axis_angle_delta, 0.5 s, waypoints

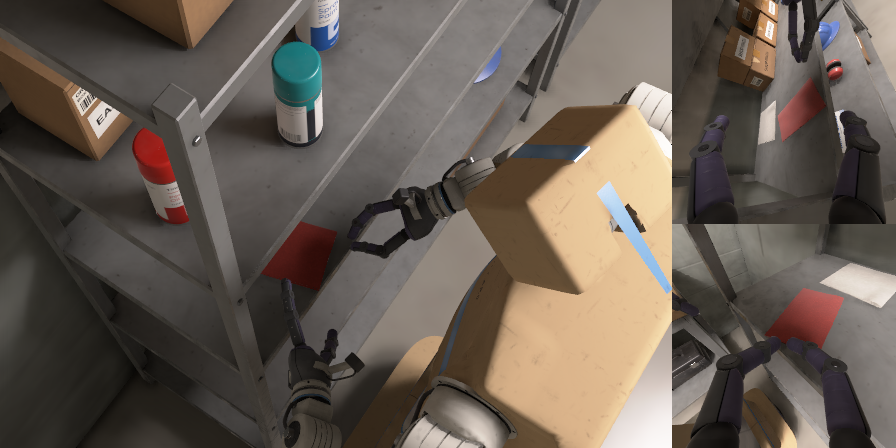R 343 -39 1037, 58 65 -49, 72 -69 -8, 6, tips 0 -11 146, 0 11 147. L 323 130 1090, 55 -76 -34, -56 -4 -83, 126, tips 0 75 146, 0 -74 147. Camera 8 523 2578, 23 -34 -91, -83 -56 0

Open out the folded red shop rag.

right position: 4.3 3.8 -3.9; rotation: -0.04 0.60 -0.80 19.1; gripper: 0.6; index: 0.0 0.0 0.1
left position: -0.1 0.0 0.0; index: 0.0 0.0 0.0
